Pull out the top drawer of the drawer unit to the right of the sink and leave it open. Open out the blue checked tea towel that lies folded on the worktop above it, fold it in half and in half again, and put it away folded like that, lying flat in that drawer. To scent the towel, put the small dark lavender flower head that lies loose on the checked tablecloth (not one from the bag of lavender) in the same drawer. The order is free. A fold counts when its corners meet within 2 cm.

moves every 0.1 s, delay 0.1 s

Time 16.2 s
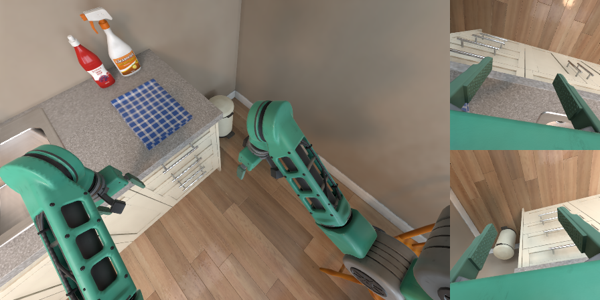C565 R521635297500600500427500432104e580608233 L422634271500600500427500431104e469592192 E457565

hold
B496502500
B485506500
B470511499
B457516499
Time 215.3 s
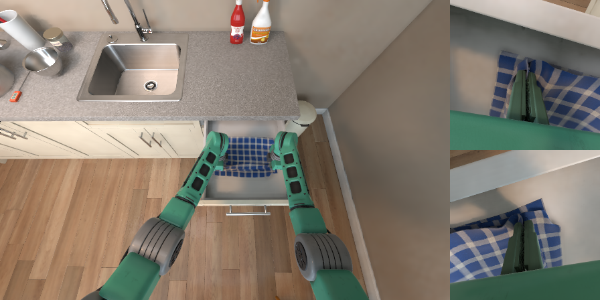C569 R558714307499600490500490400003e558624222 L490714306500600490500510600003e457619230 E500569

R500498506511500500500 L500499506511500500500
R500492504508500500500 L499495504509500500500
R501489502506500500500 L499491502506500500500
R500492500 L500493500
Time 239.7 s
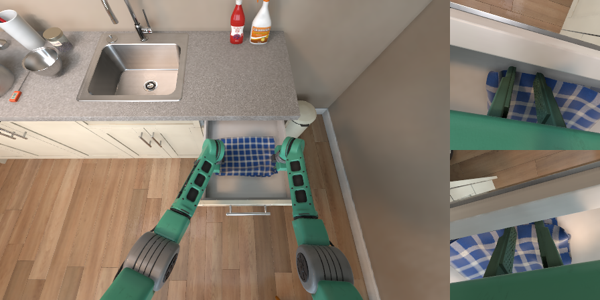C569 R564715310500600502500502400030e559626217 L486715307500600500500500600029e454622223 E500569

R494502499 L494502499
R494503498 L494502499
R494503498 L493502498
R494503498 L493502498
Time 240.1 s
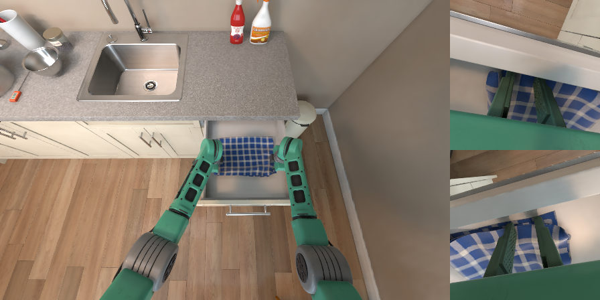C569 R562714310500600502500502400030e558626217 L484715307500600501500499600029e453622223 E500569

R494502498 L493502498
R494502498 L493502499
R494503498 L493502499
R494503499 L493502499
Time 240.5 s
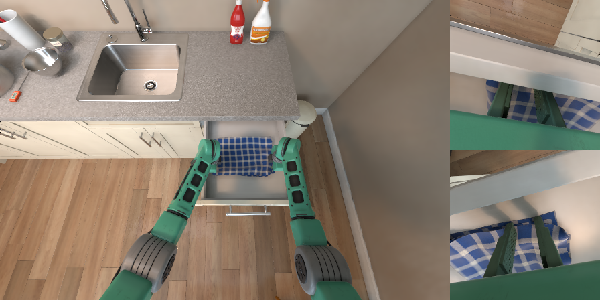C569 R560714309500600502500502400030e558626217 L482715307500600500500500600029e452622222 E500569

R494502499 L494502499
hold
L497502498
hold
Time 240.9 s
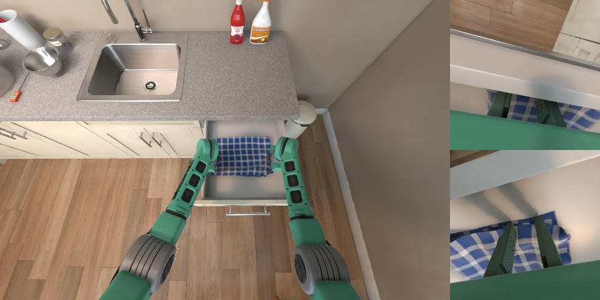C569 R558714310500600502500502400030e558626217 L481715307500600500500500600029e452623222 E500569

R499503498
hold
R499503498500500500495
R499503499
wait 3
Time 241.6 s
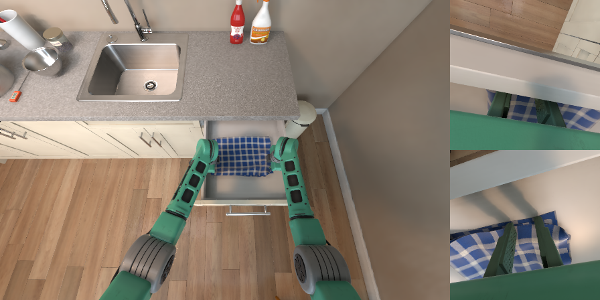C569 R558715310500600502500502400027e558626217 L481715307500600501500499600029e452623222 E500569

hold
L499502499
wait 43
R500502499500500500496
R500502500
R500503501500500500490
R500503502500500500490
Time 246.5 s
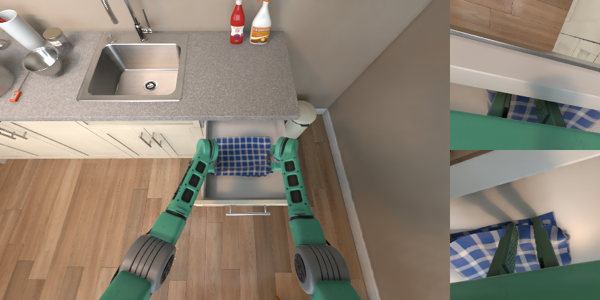C569 R558715310500600502500502400025e558626218 L481715307500600500500500600029e452623222 E500569

R500503502
R500503502500500500495
R500502502500500500492
R500503503500500500492
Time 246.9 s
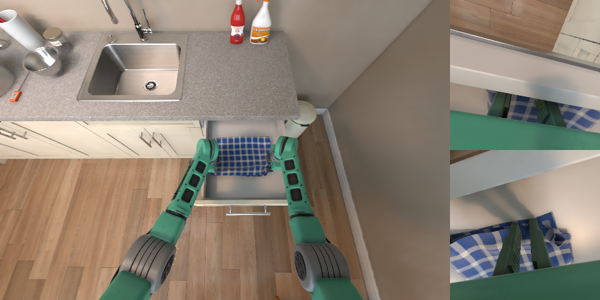C569 R558715311499600502501502400015e558626219 L481715307500600500500500600029e452623222 E500569

R500503504501500500492
R500503503
R500503501500500500495
hold
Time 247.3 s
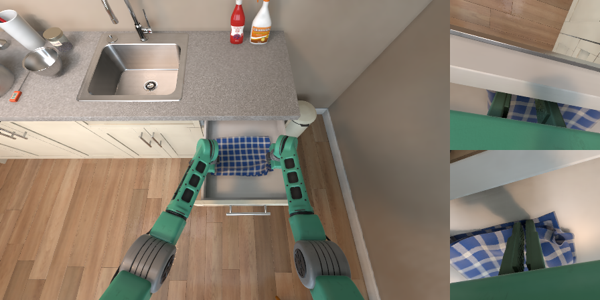C569 R558716312499600502501502400003e558625220 L481715307500600500500500600029e452623222 E500569

hold
hold
hold
R499498500
R497494500
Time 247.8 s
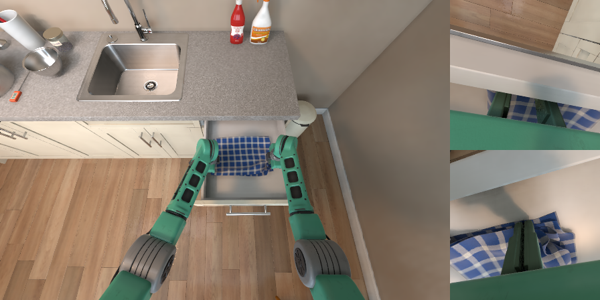C569 R558716313499600502501502400002e558625221 L481715307500600500500500600029e452623222 E500569

R494493501
R492493502500500500526
R490495503
R489496504
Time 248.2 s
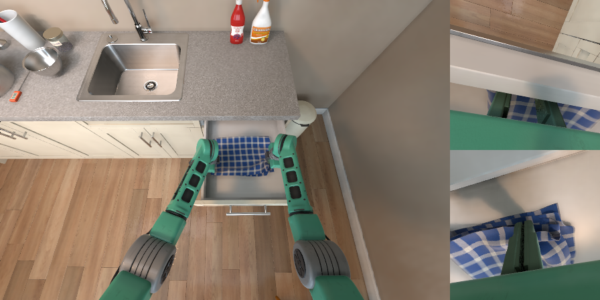C569 R556713313499600502501502400002e557625221 L481715307500600500500500600029e452623222 E500569

R492497503
R496497501
R499497500
R500497499
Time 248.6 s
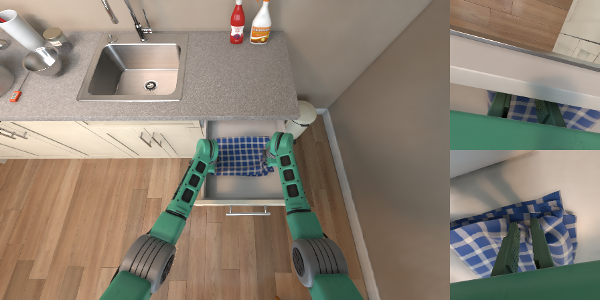C569 R553712314499600502501502400027e556624221 L481715307500600500500500600029e452623222 E500569

R500496500
R500495500
R500489499499500500500
R500483498
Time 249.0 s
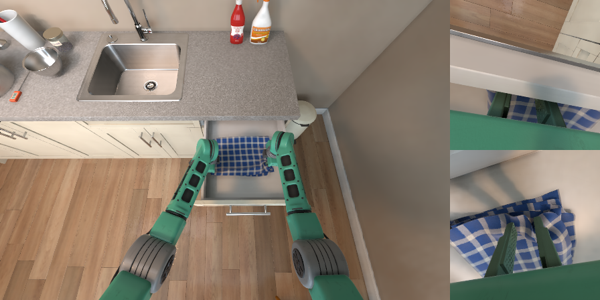C569 R553710314499600502501502400028e556624221 L481715307500600500500500600029e452623222 E500569

R500482495499500499500
R499488491498500500500
R499496486
R500502485
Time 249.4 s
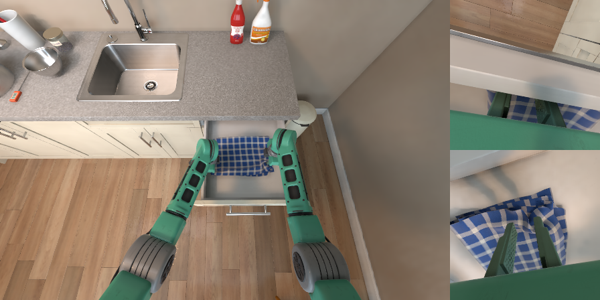C569 R553704312499600500501500400028e556625218 L481715307500600500500500600029e452623222 E500569

R500504488
hold
hold
hold
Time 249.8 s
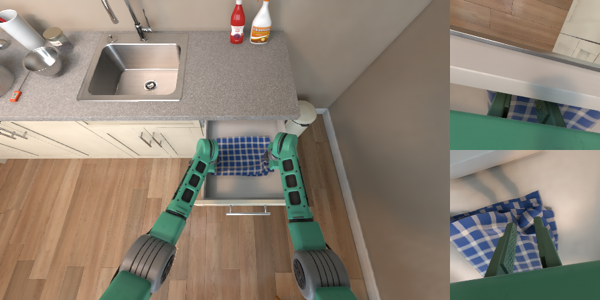C569 R553705308499600500501500400028e556626215 L481715307500600500500500600029e452623222 E500569

hold
hold
R508501501500500499504
R515501502e503496502
R519501502e504495502 Le500500500
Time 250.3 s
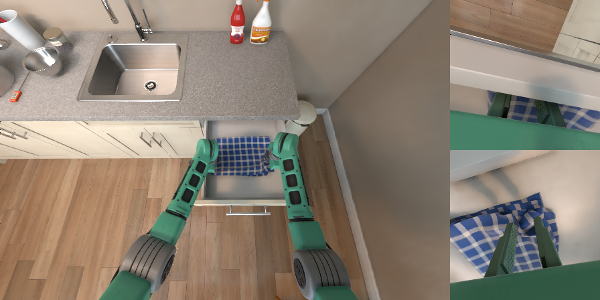C569 R556705308500600500501500400029e557626216 L481715307500600500500500600029e452623222 E500569

R518502503
R514505502
R509507502501501500500
R504510500
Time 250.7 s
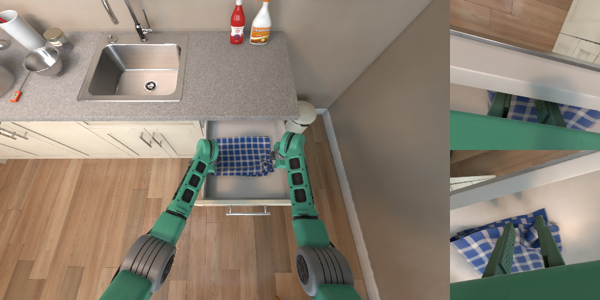C569 R562707310500600500500500400032e558625217 L481715307500600500500500600029e452623222 E500569

R501513499
R500513499
R499511500
R499511500
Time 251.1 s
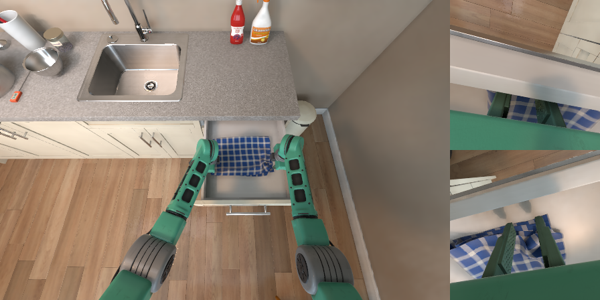C569 R562712309500600500500500400032e558625218 L481715307500600500500500600029e452623222 E500569

R498510500
R497507500
R495502500
R494500500
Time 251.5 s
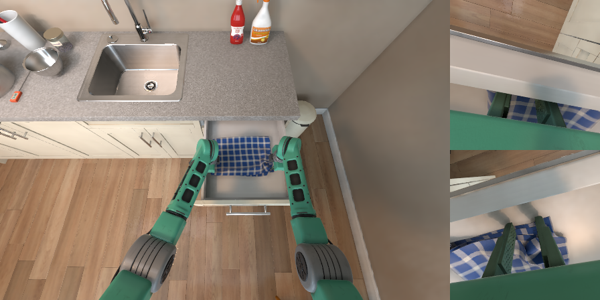C569 R561715309500600500500500400032e558626218 L481715307500600500500500600029e452623222 E500569

R494500500
hold
hold
hold
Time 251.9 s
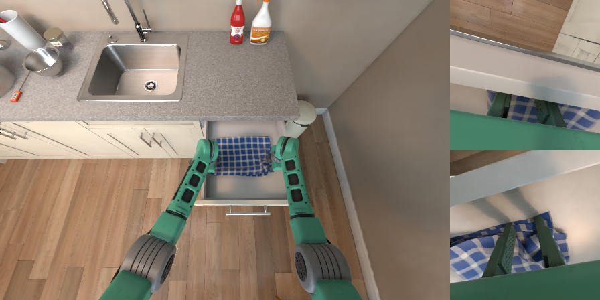C569 R559715310500600501500501400032e558626218 L481715307500600500500500600029e452623222 E500569

R500497500
R500495500
R500496500499506500500
R500500499499512500500
R500501499499515500500
